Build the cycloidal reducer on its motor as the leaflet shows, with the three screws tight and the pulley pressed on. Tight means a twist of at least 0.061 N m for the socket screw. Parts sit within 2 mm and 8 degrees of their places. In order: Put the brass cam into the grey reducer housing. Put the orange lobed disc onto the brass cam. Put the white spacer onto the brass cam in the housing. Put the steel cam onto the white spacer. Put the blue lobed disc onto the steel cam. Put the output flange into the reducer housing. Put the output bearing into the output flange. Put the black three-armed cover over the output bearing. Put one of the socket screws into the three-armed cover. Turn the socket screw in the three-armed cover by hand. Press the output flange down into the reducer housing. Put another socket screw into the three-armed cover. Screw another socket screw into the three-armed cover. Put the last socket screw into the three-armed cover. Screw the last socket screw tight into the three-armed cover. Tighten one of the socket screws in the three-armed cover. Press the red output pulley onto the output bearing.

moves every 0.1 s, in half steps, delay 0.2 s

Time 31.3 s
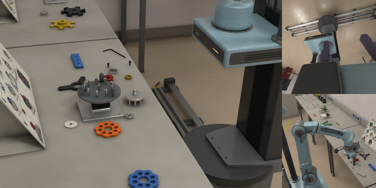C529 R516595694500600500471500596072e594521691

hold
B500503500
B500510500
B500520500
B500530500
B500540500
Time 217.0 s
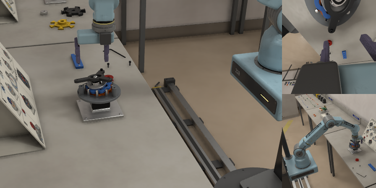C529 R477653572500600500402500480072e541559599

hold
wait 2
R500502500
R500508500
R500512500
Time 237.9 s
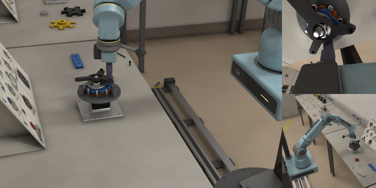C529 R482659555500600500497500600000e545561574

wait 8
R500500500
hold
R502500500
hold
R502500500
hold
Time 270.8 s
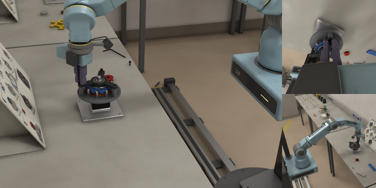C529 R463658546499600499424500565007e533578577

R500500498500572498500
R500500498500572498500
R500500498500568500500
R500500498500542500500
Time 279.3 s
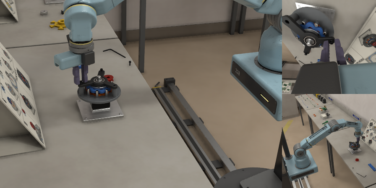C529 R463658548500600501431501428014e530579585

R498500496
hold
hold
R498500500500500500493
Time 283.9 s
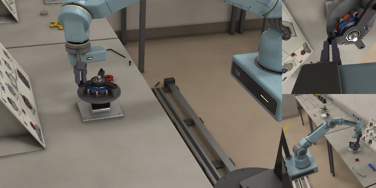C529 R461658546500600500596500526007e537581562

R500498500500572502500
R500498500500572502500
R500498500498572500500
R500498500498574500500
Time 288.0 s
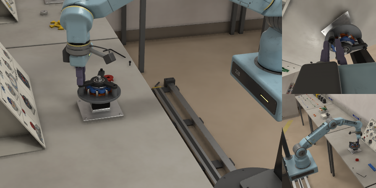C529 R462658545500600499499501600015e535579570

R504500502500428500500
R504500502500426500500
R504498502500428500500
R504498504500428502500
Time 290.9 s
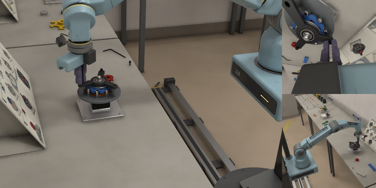C529 R462658548500600500445500417007e530580586

hold
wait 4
R500500498500532500500
R500500498500562500500
R502500498500572500500
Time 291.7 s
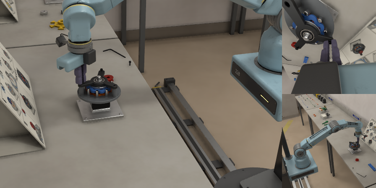C529 R462658547500600500437500422007e530580585

R502500498500572500500
R502500498500572500500
R500500496500572500500
R500500496500574500500
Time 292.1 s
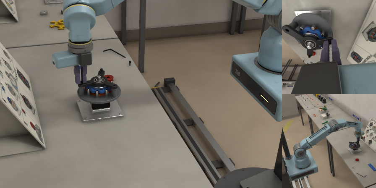C529 R463658547500600500406500467007e531579582

R500500496502572500500
R500500496502572500500
R500500496500572500500e503498490
R500500496500572500500
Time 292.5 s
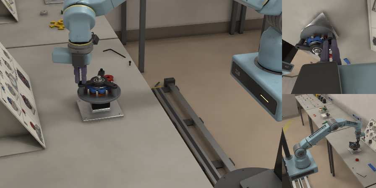C529 R463658547500600500401500515007e532578579

R500500496500572500500
R500500496500572500500
R500500496500572500500
R500500496500572500500
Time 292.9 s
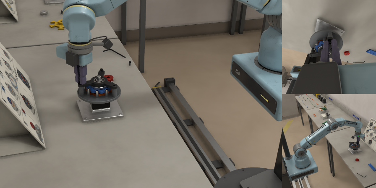C529 R463658546500600500424500565007e533578577

R500500498500572500500
R500500498500572500500
R498498498500572498500
R498498498498574498500
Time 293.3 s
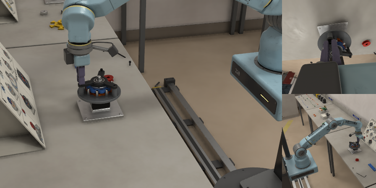C529 R462658546499600500477500597007e534578572

R498498498498572500500
R498498498500572500500
R498498500500572500500
R498498500500574500500
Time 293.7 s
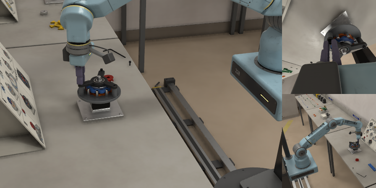C529 R462658546500600500532500595007e535579569

R500498500500572500500
R500498500500572500500
R500498500500572500500
R498498500500574500500
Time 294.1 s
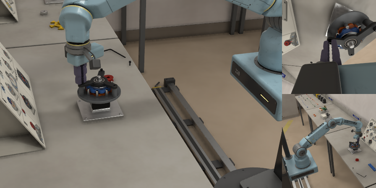C529 R461658546500600500577500564007e536580565

R498498500498572500500
R498498500498572500500
R498500500500572500500
R500500500500574500500
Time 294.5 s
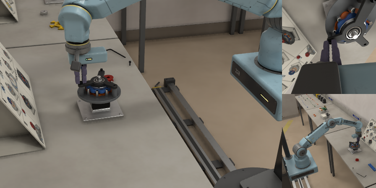C529 R461658547500600500599500513007e537582562

R500500500500574500500
R500500500500572500500
R500500500500572502500
R500498502500574502500
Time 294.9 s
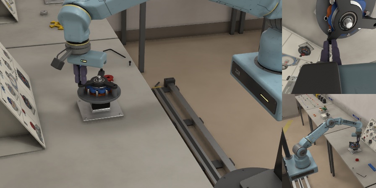C529 R461658547500600500591500458007e538583558

R502498502500574500500
R502498500498572500500
R502498500500566502500
R500498500500542500500
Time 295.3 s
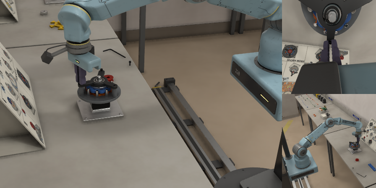C529 R461658547500600500555500416007e540585555

hold
hold
R500498500500498502508
hold
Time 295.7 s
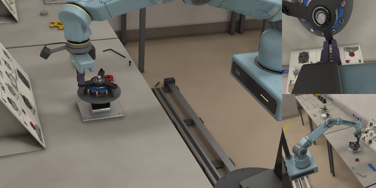C529 R461658547501600500538500407007e540586554

hold
hold
hold
R500502502
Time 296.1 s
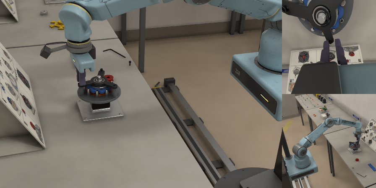C529 R461658547500600500538500408015e540585553

R498500504500496500500
R496500504500470500500
R496500502500442500500
R496500500500428500500
R498498496500426500500
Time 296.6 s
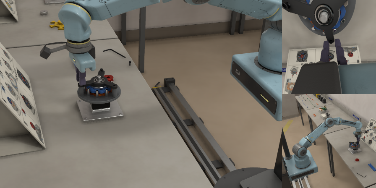C529 R461658548500600500553500415015e539584555

R498498496500428500500
R498498496500428500500
R498500496500428500500
R498500496500428500500
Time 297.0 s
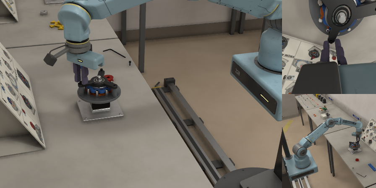C529 R461657547499600500586500450015e538583558

R500500496500428498500
R500500496502428498500
R500500496500428500500
R502500494500428500500
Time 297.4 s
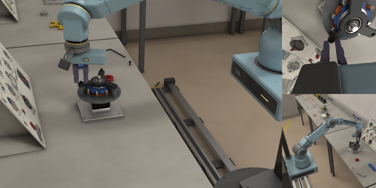C529 R460657546500600500600500503015e537582562

R502500496500428500500
R502500496500428500500
R502500498500428500500
R502500498500428500500
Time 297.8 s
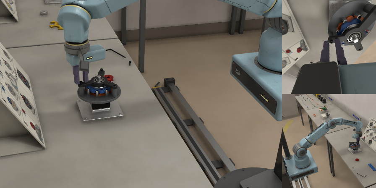C529 R461657545500600500583500556015e536581565

R504500496500428500500
R504500496500428500500
R504500498500428500500
R504500500500428500500
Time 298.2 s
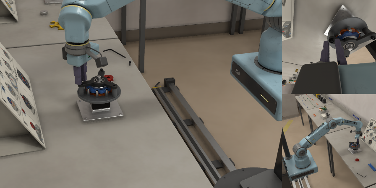C529 R461657545500600500541500591015e535580568

R504500502500428500500
R504500502500426500500
R504500500500428500500
R504500502500428500500
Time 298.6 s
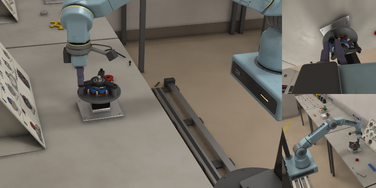C529 R462657545500600500486500599015e534579571

R504500502500428500500
R504500504500428500500
R504500504500428500500
R504500504500428500500
